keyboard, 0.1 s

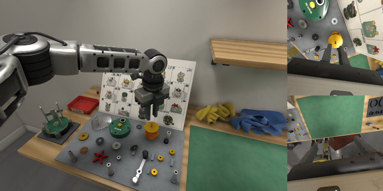R 396 118 159, 0 100 0, 97 0 -23, 110. L 29 363 382, 0 100 0, 85 0 53, 22. Base. Head 13 36. Camera 480, 0 58 81, 100 0 0

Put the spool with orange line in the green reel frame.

L> f2
